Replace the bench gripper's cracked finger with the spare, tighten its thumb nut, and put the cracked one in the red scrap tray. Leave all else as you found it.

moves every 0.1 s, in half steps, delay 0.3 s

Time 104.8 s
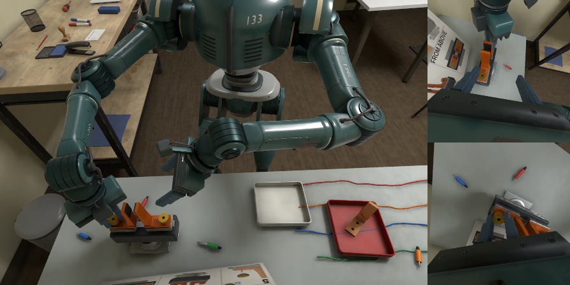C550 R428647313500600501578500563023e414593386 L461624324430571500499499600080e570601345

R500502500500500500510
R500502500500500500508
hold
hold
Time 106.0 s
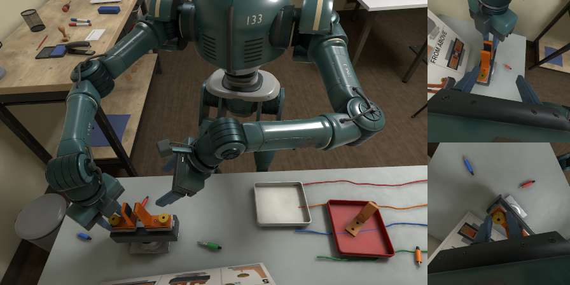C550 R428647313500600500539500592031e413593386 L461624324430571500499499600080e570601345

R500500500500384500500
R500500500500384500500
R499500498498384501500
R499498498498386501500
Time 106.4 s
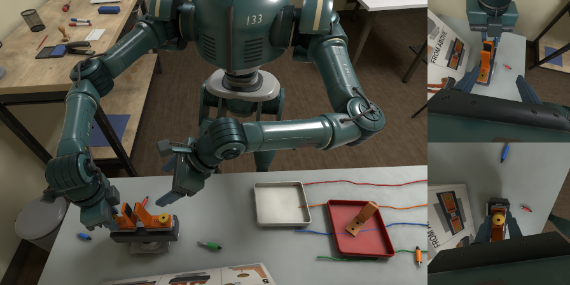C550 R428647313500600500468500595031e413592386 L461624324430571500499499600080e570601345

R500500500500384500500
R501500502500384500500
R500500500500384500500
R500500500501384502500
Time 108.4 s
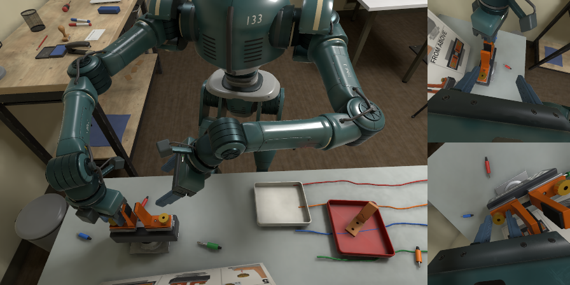C550 R428647313500600500597500477031e413590387 L461624324430571500499499600080e570601345

hold
hold
R500500500500508500500
R500500500500546500500
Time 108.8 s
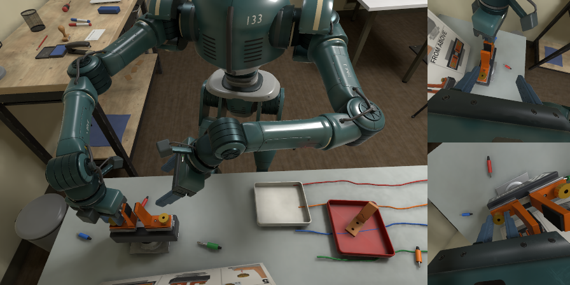C550 R428647313500600500598500479024e413590387 L461624324430571500499499600080e570601345

R500500500500588500500
R500500500500610500500
R500500500500616500500
R500500500500616500500
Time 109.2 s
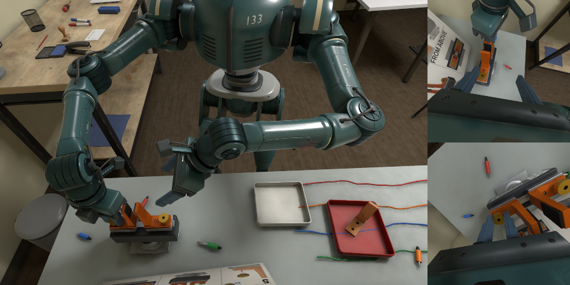C550 R428647313500600500594500467023e413590387 L461624324430571500499499600080e570601345

R500500500500614500500
R500500500500614500500
R500500500499616498500
R500500500499616498500
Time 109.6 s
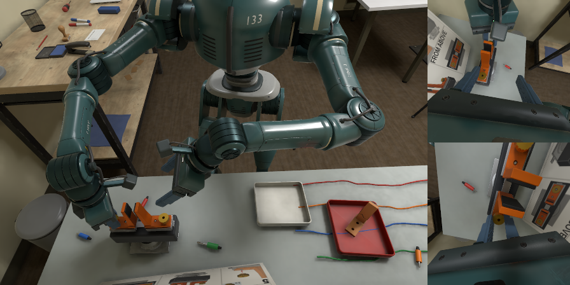C550 R428647313500600500540500408023e413590386 L461624324430571500499499600080e570601345

R500500500500616500500
R500500500500614500500
R500500500500616500500
R500500500500616500500
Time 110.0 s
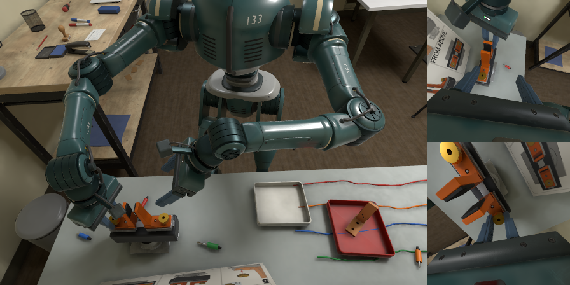C550 R428647313500600500459500409023e413590386 L461624324430571500499499600080e570601345

R500500500500616500500
R500500500500614500500
R500500500498614501500
R500500500498614501500
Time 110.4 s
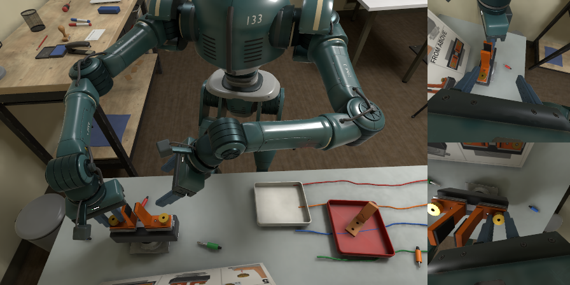C550 R428647313500600501405500469023e413591386 L461624324430571500499499600080e570601345

R500500500500616500500
R500500500500616500500
R500500500500616500500
R500500500500616500500
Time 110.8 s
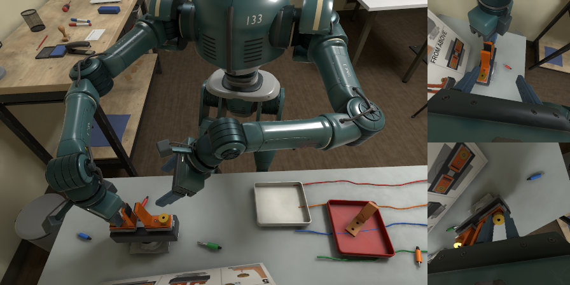C550 R428647313500600500409500540023e413591386 L461624324430571500499499600080e570601345

R500500500500616500500
R500500500500616500500
R500500500500616500500
R500500500500616500500
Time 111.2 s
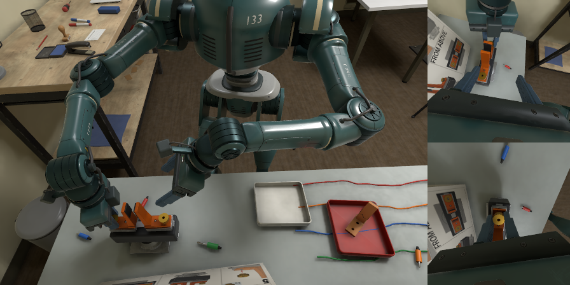C550 R428647313500600501479499598023e413592386 L461624324430571500499499600080e570601345

R500500500498606501500
R500500500498568501500
hold
R500500500500506500500
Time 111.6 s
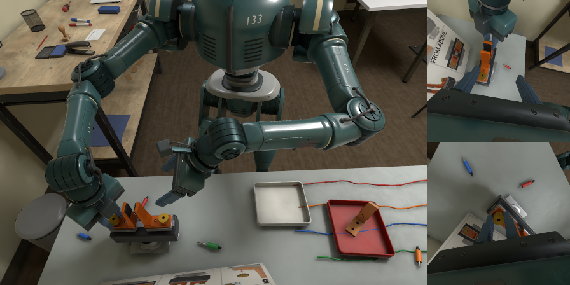C550 R428647313500600501559499581023e414593386 L461624324430571500499499600080e570601345

hold
hold
R500500500500498500510
R500500500500498500508
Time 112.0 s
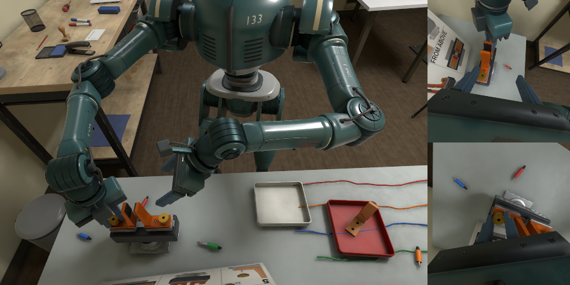C550 R428647313500600501580500560023e414593386 L461624324430571500499499600080e570601345

hold
hold
R500500500500492500500
R500500500500454500500
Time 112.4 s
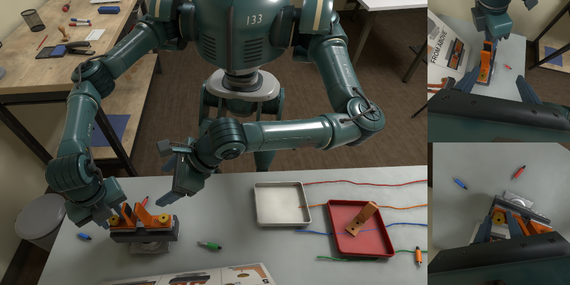C550 R428647313500600501580500560031e414593386 L461624324430571500499499600080e570601345

R500500500500412500500
R500500500500390500500
R500500500500386500500
R500500500500386500500
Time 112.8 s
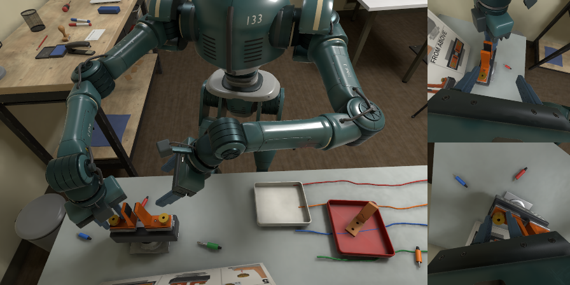C550 R428647313500600501577500564031e414593386 L461624324430571500499499600080e570601345

R500500500500384500500
R500500500500384500500
R500500500500386500500
R500498500500386500500
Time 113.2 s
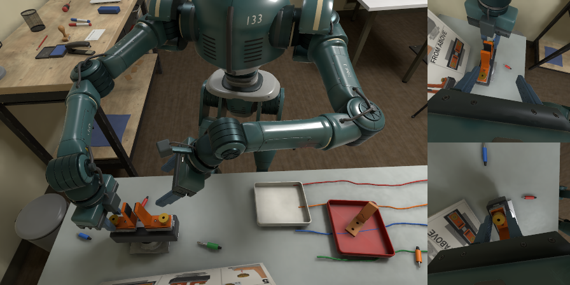C550 R428647313500600500499500600031e413592386 L461624324430571500499499600080e570601345

R502498499500384500500
R502500499500384500500
R500500500500386500500
R500500500500386500500
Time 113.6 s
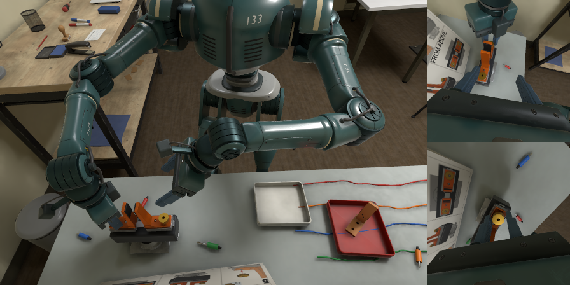C550 R428647313500600500425500566031e413592386 L461624324430571500499499600080e570601345

R500500500500386500500
R500500500500384500500
R500500500500384500500
R500500500500384500500
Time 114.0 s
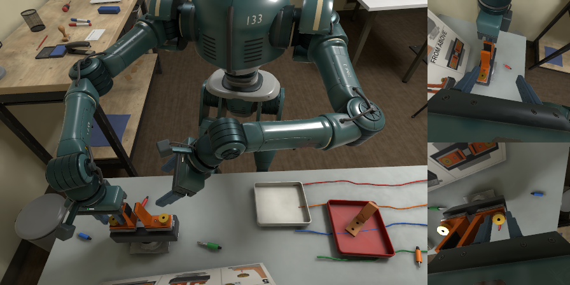C550 R428647313500600500400500499031e413591386 L461624324430571500499499600080e570601345

R500500500500386500500
R500500500500384500500
R500500500500384500500
R500500500501386502500
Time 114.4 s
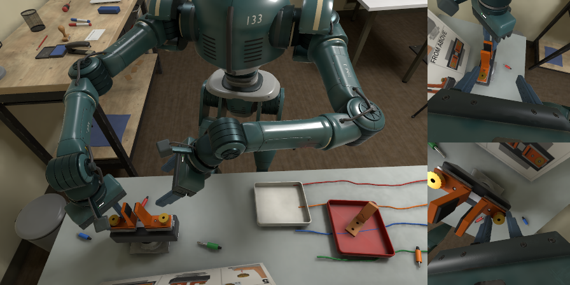C550 R428647313500600500434500425031e413590386 L461624324430571500499499600080e570601345

R500500500501386502500
R500500500500384500500
R500500500500384500500
R500500500500386500500
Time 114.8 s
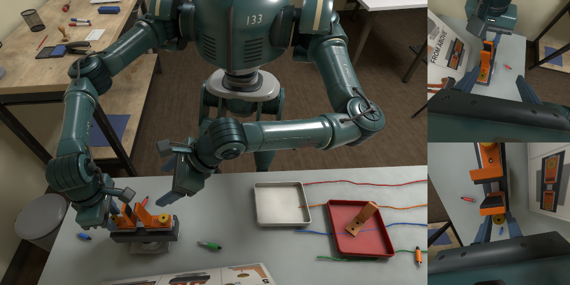C550 R428647313500600500522500402031e413590386 L461624324430571500499499600080e570601345

R500500500500392500500
R499500498500432500500
R499500498500474500500
R500500500
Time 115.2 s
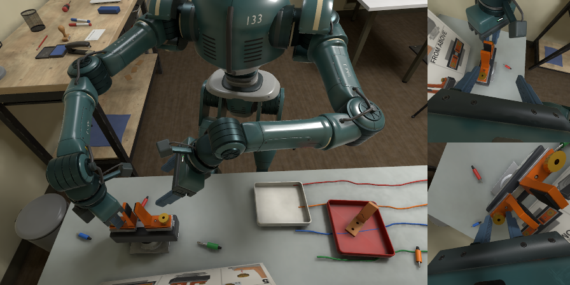C550 R428647313500600500587500451031e413590386 L461624324430571500499499600080e570601345

R501500502500500500469
hold
R500500500
hold
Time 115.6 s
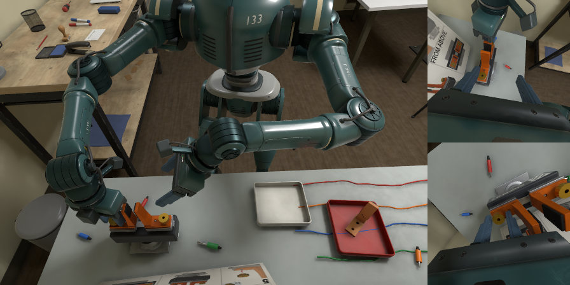C550 R428647313500600500598500480031e413590386 L461624324430571500499499600080e570601345

R500500500500508500500
R500500500500546500500
R500500500500588500500
R500500500500612500500
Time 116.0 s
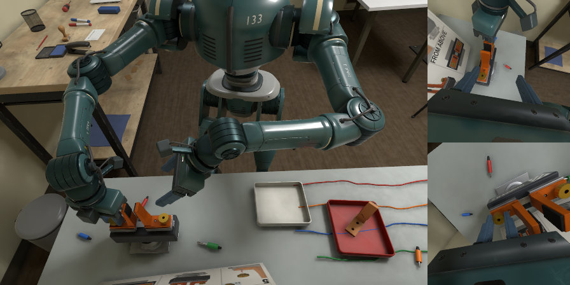C550 R428647313500600500598500479023e413590386 L461624324430571500499499600080e570601345

R500500500500614500500
R500500500500614500500
R500500500500616500500
R500500500500616500500
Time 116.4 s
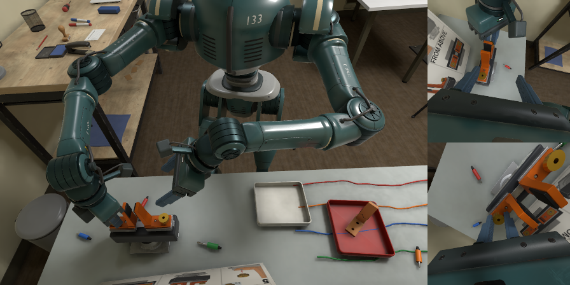C550 R428647313500600500581500441023e413590386 L461624324430571500499499600080e570601345

R500500500499616498500
R500500500499614498500
R500500500500614500500
R500500500500616500500
